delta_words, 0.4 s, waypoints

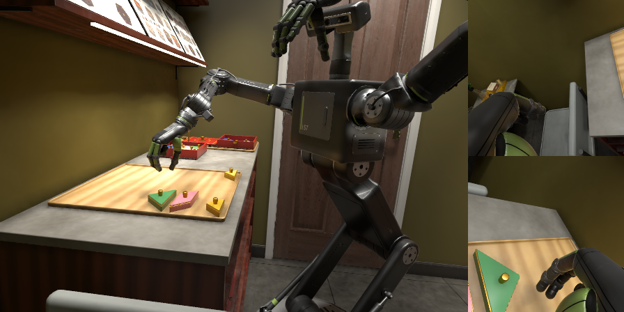R -202 237 886, -7 100 -5, -82 -8 -56, 26, tips 15 26 124, 24 67 125, 6 67 125, -10 40 66, -21 39 60. L 134 -80 631, 0 100 0, 93 0 38, 96, tips 15 12 123, 21 -106 124, 4 -106 125, -13 -107 122, -28 -104 102. Base. Camera 1196, 1 22 98, 100 -4 0

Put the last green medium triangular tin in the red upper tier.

R left 3 down 20 near 57 ccw 4 open 1t500500500m500500500r500500500l500500500 L right 1 near 1 B500500500
